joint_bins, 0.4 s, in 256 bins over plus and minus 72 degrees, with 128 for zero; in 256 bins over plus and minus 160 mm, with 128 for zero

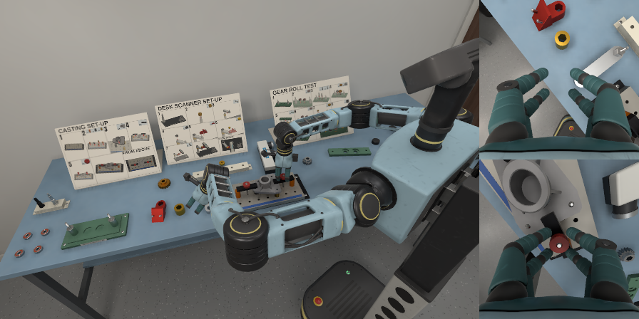R joints 78 -5 -86 71 -104 91 -55, 442 107 944, 1 0 -100, 64 -77 1, 20, tips 18 -18 131, 19 18 131, -19 18 131, -19 -18 131. L joints -41 102 26 106 -113 56 -28, 518 468 982, 45 23 -86, 46 -89 0, 30, tips 18 23 131, 19 -23 131, -19 -23 132, -19 23 131. Torso joints 734. Base. Camera -106 648 1740, 63 -39 -67, -59 -81 -9

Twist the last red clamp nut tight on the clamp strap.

132 129 124 129 133 125 46 46 128 128 128 128 128 128 128 128 128 128 128 128 128 128 128 128 128 128 128 69 128 128 128 128 128 128 128 128 128 128 128 128 128 128 128 128
